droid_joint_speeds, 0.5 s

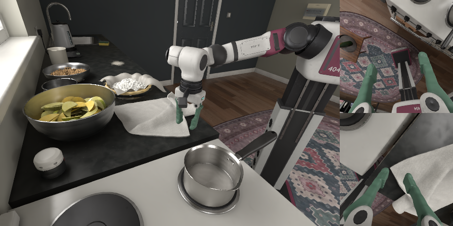R joints 23 70 63 -117 101 -1, 401 -521 56, 0 -1 -100, -31 -95 1, 38. L joints 112 5 8 -156 115 -158, 527 -20 306, 0 0 -100, 0 -100 0, 100. Torso joints 775. Camera 906 -442 398, -82 -23 -52, -30 95 5

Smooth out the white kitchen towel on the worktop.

[-0.07, -0.13, -0.06, -0.08, -0.13, 0.00, 0.62, -0.01, 0.00, 0.02, 0.00, 0.01, 0.00, 0.00, 0.000]
